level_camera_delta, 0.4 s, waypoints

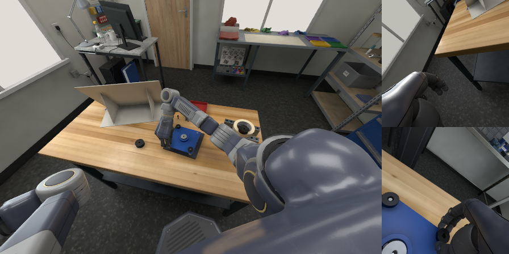R -113 571 381, 0 100 0, -31 0 -95, 20, tips 15 28 124, 24 62 126, 6 64 125, -11 43 56, -22 42 51. L -595 494 16, 0 100 0, 50 0 -86, 73, tips 15 -3 125, 24 -91 126, 6 -91 126, -10 -40 66, -21 -39 60. Base. Head -30 50. Camera 1438, 0 76 65, 100 0 0

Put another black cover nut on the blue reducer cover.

R499502499500563500485t502517496i498490497m500493498r500500500l501500500 L500500500500500500501t500501500i500500500m500500500r500500500l500500500 B500500500
